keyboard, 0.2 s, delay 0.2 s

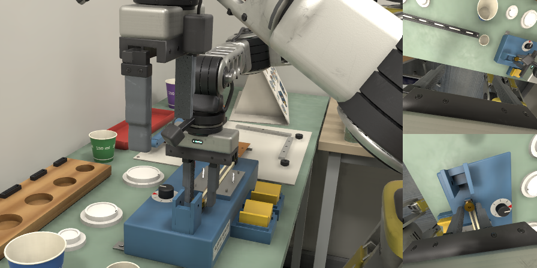R 12 356 722, 0 100 0, -94 0 33, 29. L -34 149 477, 0 100 0, 31 0 95, 110. Base. Camera 1261, 1 32 95, 100 -4 0

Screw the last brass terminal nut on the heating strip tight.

R> a2 s1 q18
